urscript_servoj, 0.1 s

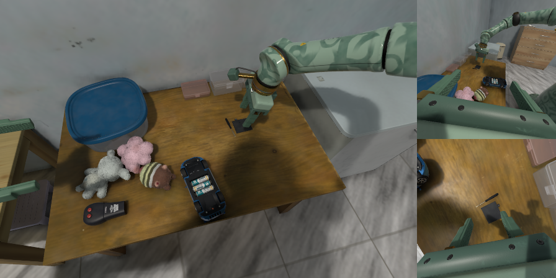R joints 115 36 -116 75 -94 56 -60, 695 -226 85, 8 21 -97, 98 -19 4, 62. L joints 31 61 -4 112 -69 72 -99, 550 236 294, 19 -95 -24, -98 -17 -9, 110. Torso joints 5. Camera 316 -16 609, 51 -13 -85, -24 -97 0
servoj([1.9988, 0.6310, -2.0330, 1.3093, -1.6364, 0.9836, -1.0474]) # right
rq_move(112) # right
servoj([0.5473, 1.0649, -0.0765, 1.9506, -1.2001, 1.2491, -1.7264]) # left
rq_move(0) # left
set_torso([0.005])

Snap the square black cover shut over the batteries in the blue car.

servoj([1.9167, 0.5860, -1.9703, 1.0944, -1.4848, 1.0647, -1.4298]) # right
